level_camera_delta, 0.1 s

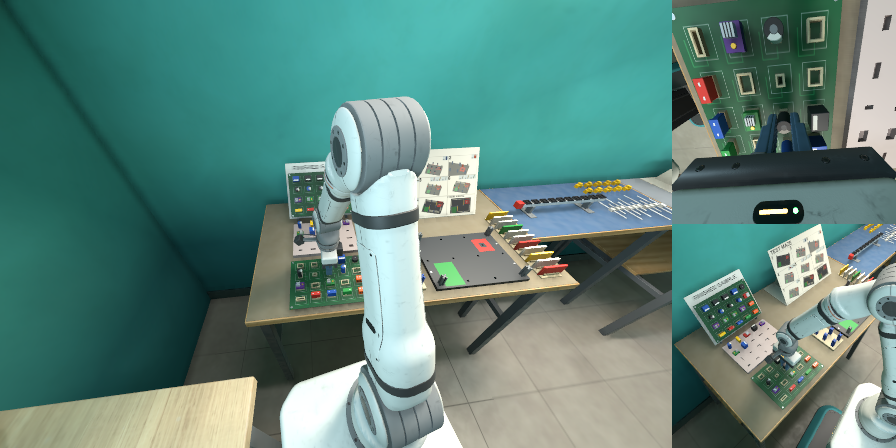R -25 627 473, 0 100 0, -11 0 99, 16. Camera 1470, 0 67 75, 100 0 0

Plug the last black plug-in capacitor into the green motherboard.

R502511500500500500484
